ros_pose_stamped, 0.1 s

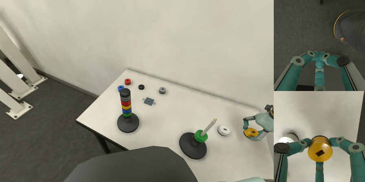R 264 -643 820, 1 0 -100, -96 -27 -1, 43, tips 0 -28 146, 26 15 146, -27 16 147. L 329 402 1112, 0 1 -100, 0 -100 -1, 0, tips 0 6 146, 5 -2 147, -5 -2 146. Base. Head -10 45. Camera 103 -15 1393, 69 -12 -71, -18 -98 0
right_pose: {position: {x: 0.2635, y: -0.6427, z: 0.8198}, orientation: {x: -0.797, y: 0.604, z: -0.002, w: 0.003}}
right_gripper: {position: 0.0434}
right_thumb: {thumb_x: 0.0000, thumb_y: -0.0277, thumb_z: 0.1461}
right_index: {index_x: 0.0259, index_y: 0.0150, index_z: 0.1461}
right_middle: {middle_x: -0.0270, middle_y: 0.0163, middle_z: 0.1465}
left_pose: {position: {x: 0.3286, y: 0.4017, z: 1.1122}, orientation: {x: -1.000, y: 0.001, z: 0.000, w: 0.005}}
left_gripper: {position: 0.0000}
left_thumb: {thumb_x: 0.0000, thumb_y: 0.0061, thumb_z: 0.1459}
left_index: {index_x: 0.0046, index_y: -0.0023, index_z: 0.1466}
left_middle: {middle_x: -0.0050, middle_y: -0.0022, middle_z: 0.1462}
base: {forward: 0.0000, left: 0.0000, turn_left: 0.000}
head: {pan: -0.176, tilt: 0.787}

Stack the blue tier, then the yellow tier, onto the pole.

right_pose: {position: {x: 0.2686, y: -0.6309, z: 0.8763}, orientation: {x: -0.812, y: 0.583, z: -0.002, w: 0.003}}
right_gripper: {position: 0.0287}
right_thumb: {thumb_x: 0.0000, thumb_y: -0.0112, thumb_z: 0.1397}
right_index: {index_x: 0.0055, index_y: 0.0038, index_z: 0.1365}
right_middle: {middle_x: -0.0050, middle_y: 0.0023, middle_z: 0.1356}
left_pose: {position: {x: 0.3290, y: 0.4019, z: 1.1121}, orientation: {x: -1.000, y: 0.001, z: 0.000, w: 0.005}}
left_gripper: {position: 0.0501}
left_thumb: {thumb_x: 0.0000, thumb_y: -0.0245, thumb_z: 0.1223}
left_index: {index_x: -0.0329, index_y: 0.0190, index_z: 0.1064}
left_middle: {middle_x: 0.0323, middle_y: 0.0188, middle_z: 0.1067}
base: {forward: -0.0001, left: 0.0000, turn_left: 0.000}
head: {pan: -0.174, tilt: 0.787}
